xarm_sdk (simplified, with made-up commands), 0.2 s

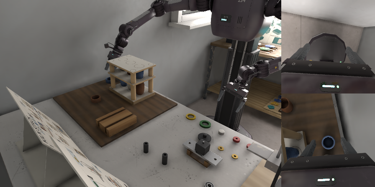R 589 -548 797, 49 -8 -87, -12 -99 2, 76. L 213 115 679, 22 -19 -96, 5 -98 20, 110. Base. Camera 1254 541 1322, -57 -66 -49, -75 66 -1
right.set_servo_cartesian([589.3, -547.7, 796.6, 178.4, -30.0, -6.0])
right.set_gripper_position(584)
left.set_servo_cartesian([213.5, 114.7, 679.3, 168.2, -11.8, 5.3])
left.set_gripper_position(850)
base.move(0.0, 0.0, 0.0)

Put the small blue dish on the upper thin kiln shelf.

right.set_servo_cartesian([590.8, -549.4, 780.2, 179.7, -30.3, -8.2])
left.set_servo_cartesian([213.2, 114.7, 679.2, 168.2, -11.9, 5.3])
